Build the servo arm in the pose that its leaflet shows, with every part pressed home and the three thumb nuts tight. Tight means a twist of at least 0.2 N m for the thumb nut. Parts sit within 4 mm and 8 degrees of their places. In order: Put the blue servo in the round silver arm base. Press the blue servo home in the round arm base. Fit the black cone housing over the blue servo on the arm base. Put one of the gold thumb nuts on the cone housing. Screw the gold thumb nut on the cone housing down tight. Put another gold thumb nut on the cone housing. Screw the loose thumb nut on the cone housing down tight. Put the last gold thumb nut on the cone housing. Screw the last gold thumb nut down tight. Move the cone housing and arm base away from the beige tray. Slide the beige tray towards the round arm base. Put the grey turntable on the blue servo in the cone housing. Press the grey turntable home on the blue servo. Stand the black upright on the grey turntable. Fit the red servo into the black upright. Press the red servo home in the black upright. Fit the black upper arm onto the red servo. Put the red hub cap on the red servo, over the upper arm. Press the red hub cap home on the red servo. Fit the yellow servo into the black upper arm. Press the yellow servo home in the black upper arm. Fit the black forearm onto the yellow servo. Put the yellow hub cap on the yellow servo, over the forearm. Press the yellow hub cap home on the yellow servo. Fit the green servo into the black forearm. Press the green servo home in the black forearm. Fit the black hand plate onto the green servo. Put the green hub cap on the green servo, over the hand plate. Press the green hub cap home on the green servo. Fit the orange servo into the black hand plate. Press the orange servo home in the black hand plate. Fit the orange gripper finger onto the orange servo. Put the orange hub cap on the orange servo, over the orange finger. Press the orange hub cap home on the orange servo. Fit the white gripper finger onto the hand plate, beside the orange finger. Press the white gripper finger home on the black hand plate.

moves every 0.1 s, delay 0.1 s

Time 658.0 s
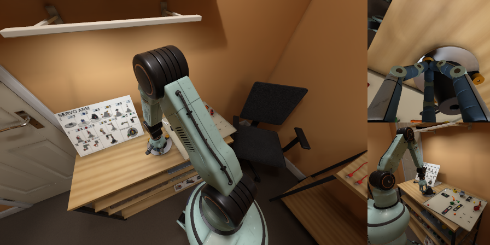C547 R455675348500600500451500587003t500491646i509505646m492505646e480533320 E452548

R500505500500552501500
R500503500499546500500
R499500500500510500500
R500497499500472500500t500498501
R500496499500453500500t500499501
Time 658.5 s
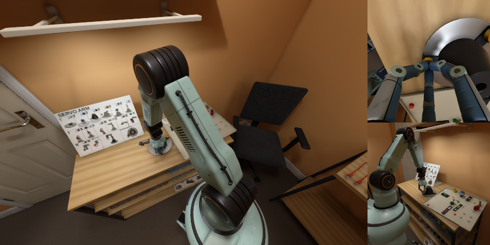C547 R456674348500600500518500598004t500490646i509505646m491505646e480533320 E452548

R500497500500450500500
R500501500501450499500t500501500
R500504501501457499500
R500506500500492500500
R500507500499529501500
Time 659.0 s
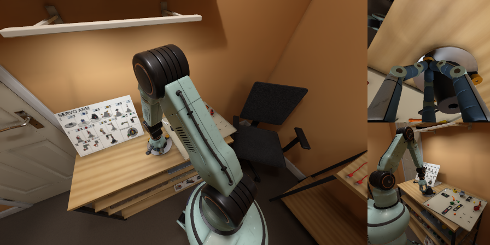C547 R456674348500600501435500576004t500490647i509505647m491505647e480533320 E452548

R500507500499547500500
R499507500500552500500i499500500m500499500
R499506500500552500500
R499504500500544501500
R499500500500509500500
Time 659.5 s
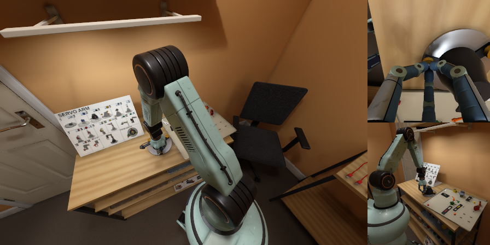C547 R455674348500600500506500600004t500491646i509505646m491506646e479533320 E452548

R500497500500472500500
R500496500500454500500t500499500
R500498500500449500500
R500501500501450500500
R500503500501457499500
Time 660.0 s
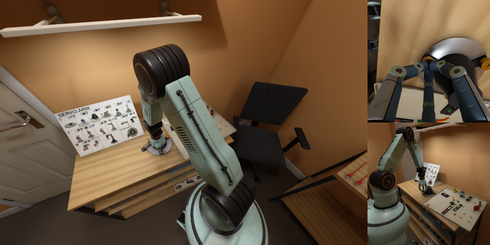C547 R455673348500600500464500593004t500490647i508505647m491505647e480532320 E452548

R500505500500493499500
R500507500499530500500
R500507500500547501500
R500507500500552501500i500501500
R500505500500552501500t500500501
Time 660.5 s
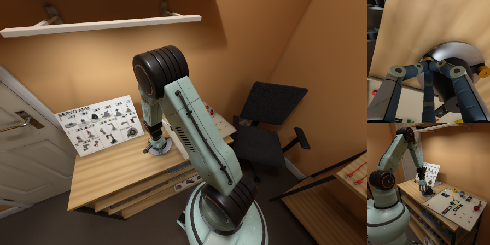C547 R455675348500600500468500595003t500490646i508505646m491505646e479533321 E452548

R500503500499545500500i501501501
R499500500500510500500m500500501
R499497501501471500500
R500496500500454500500
R500498500500450499500
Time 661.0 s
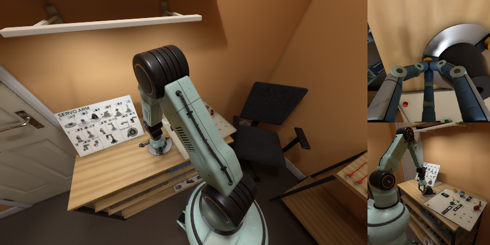C547 R456674348500600500502500600004t500490647i509505647m491505647e480533320 E452548

R500501500500449499500
R500503500500456500500i499500500
R500506500500491500500
R500507500500530500500
R500507500500548500500
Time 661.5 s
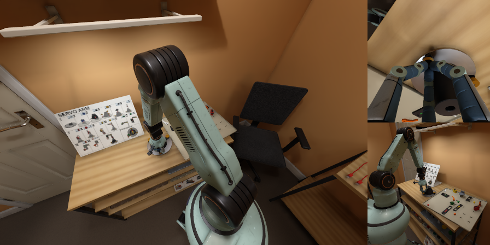C547 R456674348500600500437500578004t500490647i509505647m492505647e480533320 E452548

R500507500500552501500
R500506500500552501500m499500500
R500504500500545500500i500499500
R499501500500508500500
R499497500500471500500m499499500
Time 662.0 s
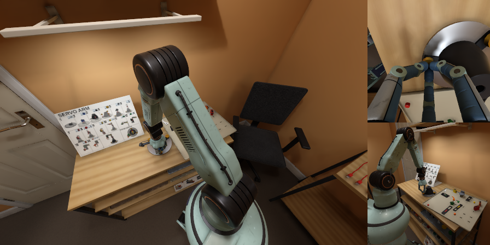C547 R456674348500600501521499598004t500490647i509505647m492505647e480533320 E452548

R500496500500454500500t500499500
R500498500500450499500
R500501500500449499500m501500500
R500503500500456500500
R500506500500493500500i500501500
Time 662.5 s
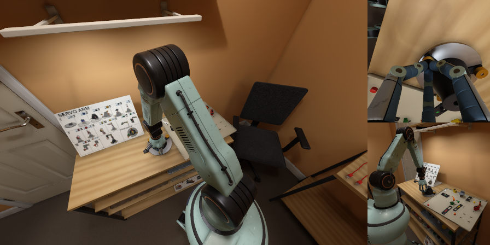C547 R455674348500600500447500585004t500489647i509504647m491505647e480532320 E452548

R500507500500531500500
R500507500500547500500i500501500
R500507500500550500500
R500506500500552501500
R500503500500546501500t500500501m499500500
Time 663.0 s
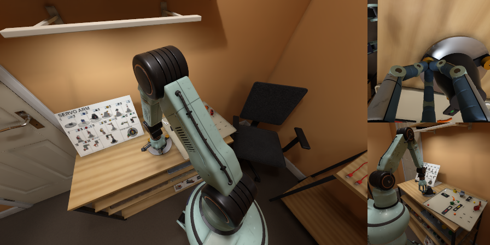C547 R455675348500600500486500599004t500490646i509504646m492505646e479533321 E452548

R499500500500508500500
R499497500500470500500i499501500
R500496500500454500500
R500498500500451499500
R500501500501450499500
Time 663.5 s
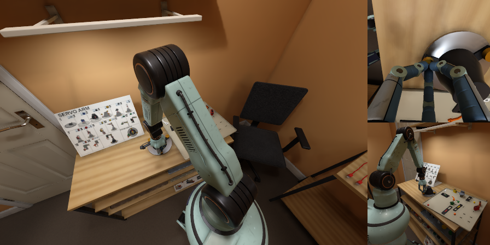C547 R456674348500600500482500598004t500490647i508505647m491505646e481532320 E452548

R500503500500456500500t500500499i500499500
R500506500500491500500m501500500
R500507500500531500500
R500506500500547500500
R500507500499550501500t500500501i500501501
